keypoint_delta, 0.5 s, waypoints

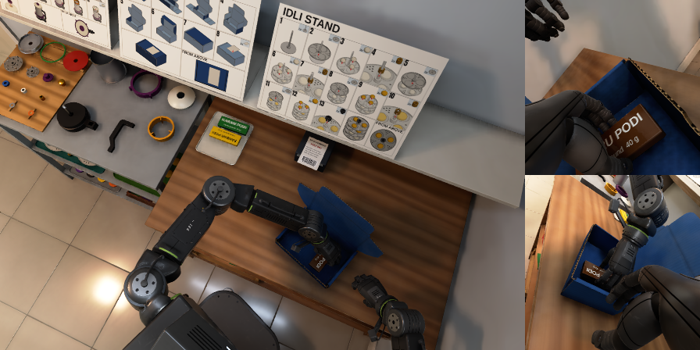R 292 1168 73, 0 100 0, -48 0 87, 35, tips 13 16 105, 18 63 105, 4 63 105, -11 63 102, -23 65 91. L 203 1277 200, -5 100 3, -78 -6 63, 39, tips 11 -14 104, 17 -65 105, 3 -66 105, -11 -66 102, -23 -63 92. Base. Camera 2122, 0 93 36, 100 0 0

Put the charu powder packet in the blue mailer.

R499500501t501500500m500500500r500499500l500500500 L499528502498500503506500497t501502500i500498500m500499500r500499500l500497500 B500500500
